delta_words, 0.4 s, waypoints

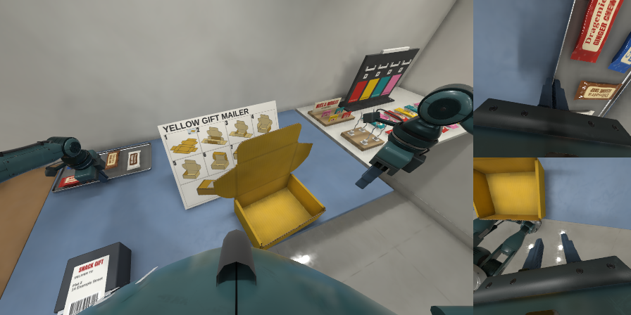R 331 347 269, -14 99 0, 76 11 64, 36. L -531 540 421, -7 98 19, -33 -20 92, 4. Base. Head 0 45. Camera 560, 0 71 71, 100 0 0

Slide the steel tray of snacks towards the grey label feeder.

R right 0 open 1 L right 56 up 1 near 123 tipaway 0 close 4 B500500500 E499500
